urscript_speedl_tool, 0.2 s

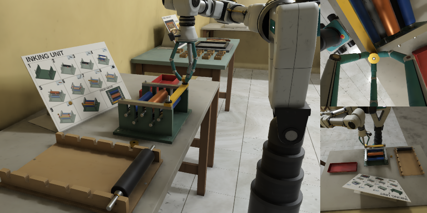R 99 299 1062, 0 100 0, -22 0 98, 23, tips 0 -18 199, 16 9 200, -15 10 199. Camera 457, 0 37 93, 100 0 0

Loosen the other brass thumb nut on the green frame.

speedl(in_tool([0.000, 0.000, -0.002, 0.01, 0.00, -2.04]), a=5)
rq_move(243)
set_thumb([0.000, 0.000, 0.000])
set_index([0.000, 0.000, 0.000])
set_middle([0.000, 0.000, 0.000])
